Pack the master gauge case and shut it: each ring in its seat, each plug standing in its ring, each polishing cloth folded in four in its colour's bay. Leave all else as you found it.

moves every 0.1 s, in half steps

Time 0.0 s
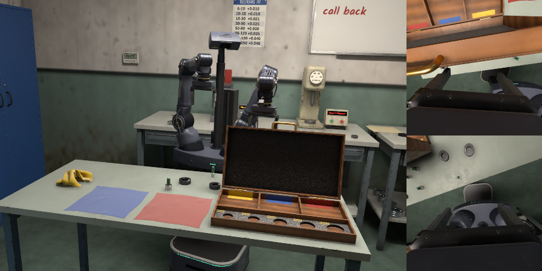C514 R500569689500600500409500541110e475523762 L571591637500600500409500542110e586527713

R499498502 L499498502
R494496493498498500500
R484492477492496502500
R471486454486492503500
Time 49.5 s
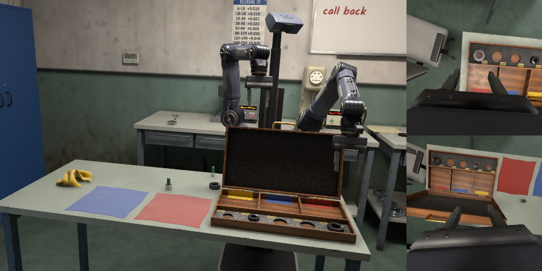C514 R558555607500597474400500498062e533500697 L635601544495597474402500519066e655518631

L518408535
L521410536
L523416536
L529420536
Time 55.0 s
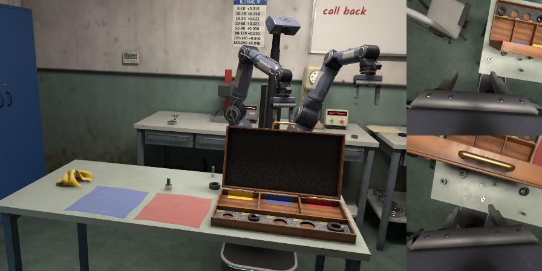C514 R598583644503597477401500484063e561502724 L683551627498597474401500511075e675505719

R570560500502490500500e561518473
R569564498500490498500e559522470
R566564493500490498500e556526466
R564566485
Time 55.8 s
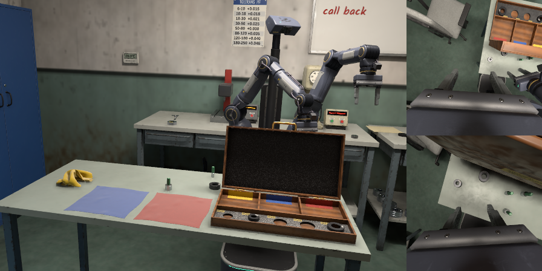C514 R625611637506597476403500476060e587515709 L683551627498597474401500511075e675505719

R556570468
R556568466495500497500
R558568466493500497500
R557568464
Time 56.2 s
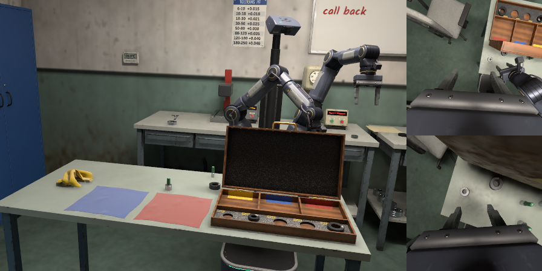C514 R637626630507596473403500476060e598527701 L683551627498597474401500511075e675505719

R555570464496500499500
R545556471496500499500
R533540482
R519518492
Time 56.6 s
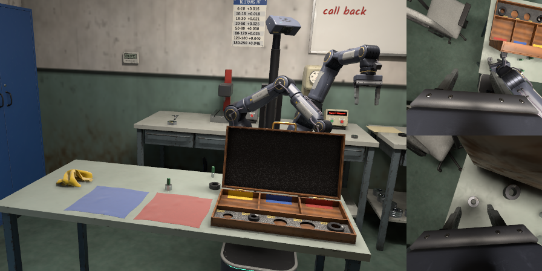C514 R647638623507595471403500476060e606540695 L683551627497597474401500511075e675505719

R506504499498500499500
hold
hold
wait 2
R497498503
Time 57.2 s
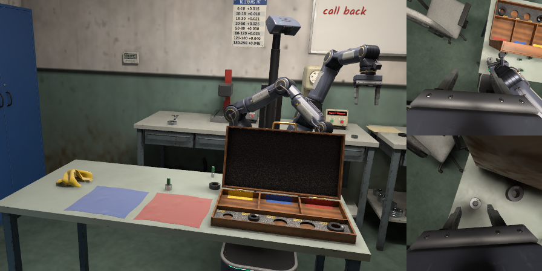C514 R648639623507595470403500476060e606541695 L683551627497597474401500511075e675505719

hold
hold
hold
R498508500
R498520499
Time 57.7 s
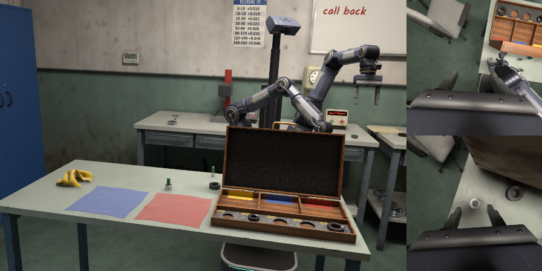C514 R648640623507595470403500476060e606541695 L683551627497597474401500511075e675505719

R498536499
R499546496
R499546496
R497540495
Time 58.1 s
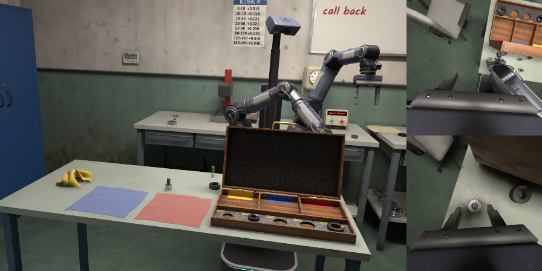C514 R648648622507595470403500476060e608547692 L683551627497597474401500511075e675505719

R499530494500498498500
R501524494
R499520496
R500516498
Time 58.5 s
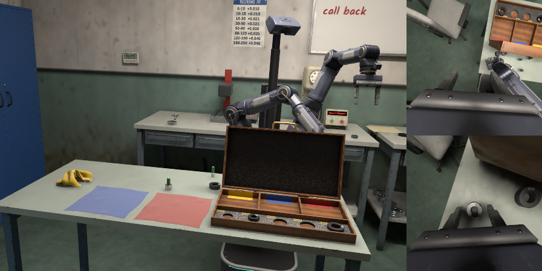C514 R648654620508595470403500475060e609551690 L683551627497597474401500511075e675505719

hold
hold
hold
R499498502500500500460
R499498502500500500460
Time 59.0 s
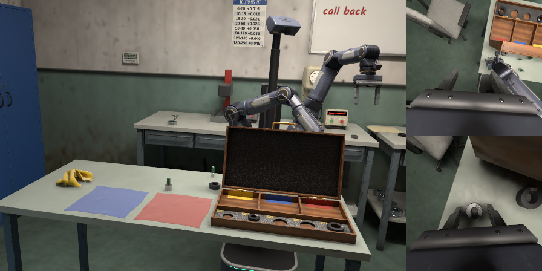C514 R648655620508595470403501475060e609552690 L683551627497597474401500511075e675505719

R499498502500500500460
hold
R499498502500500500460
R499498502500500500490
R499498502500500500490
R499498502500500500490
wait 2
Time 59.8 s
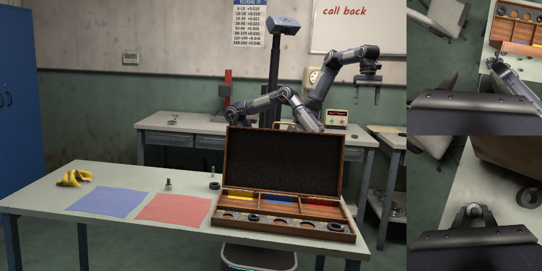C514 R648655620508595471403500475037e609552689 L683551627497597474401500511075e675505719

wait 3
R500486508
R499470515
R501450522
R500438527
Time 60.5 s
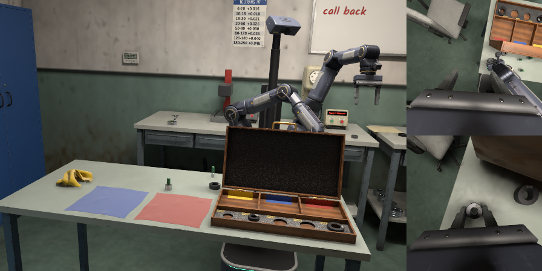C514 R648650623508595471403501475037e608547692 L683551627497597474401500511075e675505719

R495430530e495450538
R486426530e489444540
R476426530500502500500e480442538
R466430529500504500500
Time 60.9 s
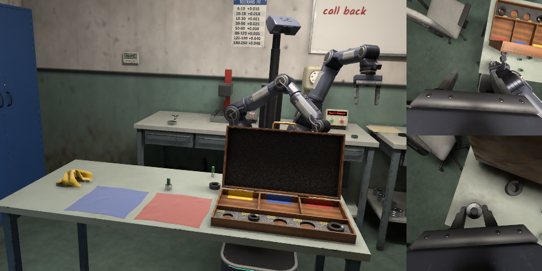C514 R646636628508595470403501475037e605536700 L683551627497597474401500511075e675504719

R455432529500506500500
R450432530500506500500
R442430532500506500500
R436426532500506502500
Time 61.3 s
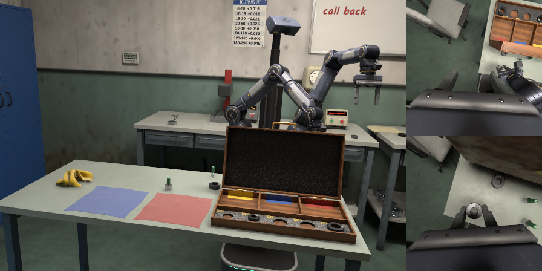C514 R636622634507595470402501479037e597523707 L683551627497597474401500511075e675505719

R436424532500506502500
R441426530500506500500
R439424531500506500500
R437424529500506500500
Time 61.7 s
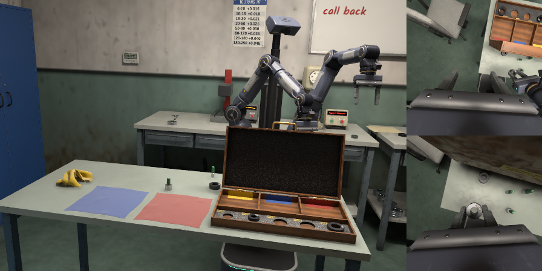C514 R624607640506595470401501483037e586512717 L683551627497597474401500511075e675505719

R435426528500506502500
R429430523500506502500
R428436519500506500500
R424438516500508500500
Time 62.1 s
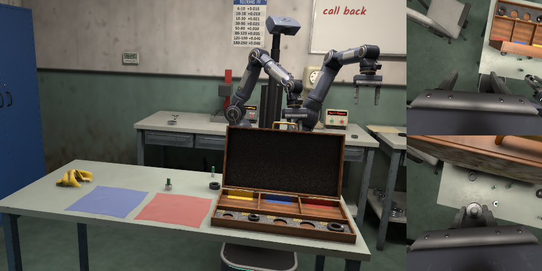C514 R610593645505595470401501488037e572504725 L683551627497597474401500511075e675505719

R418440511498508500500
R415444504499508502500e445484527
R414448500500508502500e448488523
R415450497500510500500e447490519 L497500503
